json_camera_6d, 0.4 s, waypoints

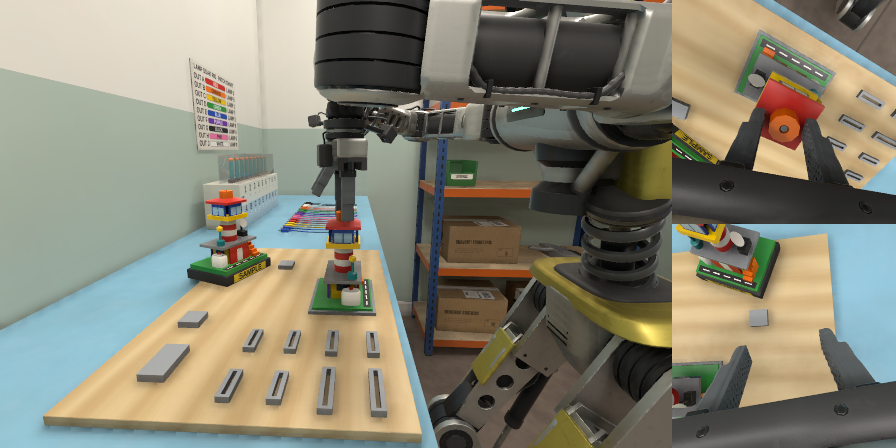R -44 -84 780, -50 85 15, -9 -22 97, 66. L 14 -21 571, 0 98 21, 20 21 -96, 37. Base. Camera 274, 0 -98 -22
{"right": {"position": [-0.044, -0.084, 0.780], "rotation": [-0.863, -0.471, -0.184, -0.087, -0.221, 0.971], "gripper": 0.066}, "left": {"position": [0.014, -0.021, 0.571], "rotation": [0.980, -0.043, 0.196, 0.201, 0.210, -0.957], "gripper": 0.037}, "base": [0.000, 0.000, 0.000]}

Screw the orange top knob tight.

{"right": {"position": [-0.044, -0.084, 0.780], "rotation": [-0.863, -0.471, -0.184, -0.087, -0.221, 0.971], "gripper": 0.066}, "left": {"position": [0.014, -0.022, 0.570], "rotation": [0.500, -0.185, 0.846, 0.866, 0.109, -0.488], "gripper": 0.037}, "base": [0.000, 0.000, 0.000]}
